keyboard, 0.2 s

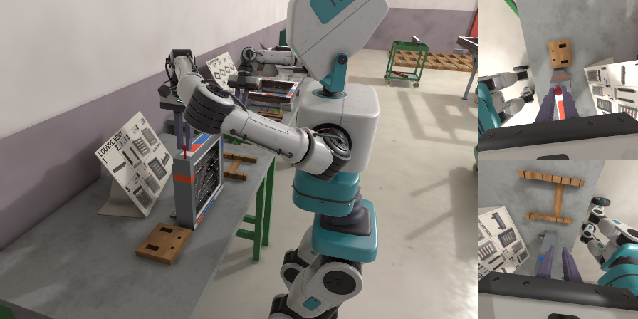R 5 491 1319, -15 88 -45, 95 0 -31, 20. L -161 444 916, -3 100 1, -95 -3 31, 18. Base. Camera 772, 1 47 88, 100 -2 0

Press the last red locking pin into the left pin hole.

L> f4 s1 x18
